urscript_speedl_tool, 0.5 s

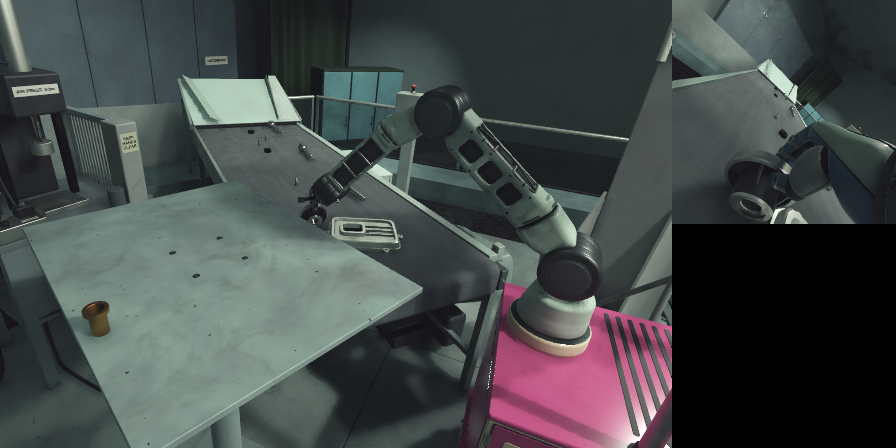R -42 592 1300, -6 93 37, -19 -38 91, 8, tips 13 29 104, 19 49 105, 5 50 104, -8 36 47, -19 35 43. Camera 1304, 3 45 89, 100 -6 0

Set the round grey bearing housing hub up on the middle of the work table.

speedl(in_tool([0.000, 0.018, -0.010, 0.16, 0.01, -0.01]), a=5)
rq_move(255)
set_thumb([0.000, 0.000, 0.000])
set_index([0.000, 0.000, 0.000])
set_middle([0.000, 0.000, 0.000])
set_ring([0.000, 0.000, 0.000])
set_little([0.000, 0.000, 0.000])
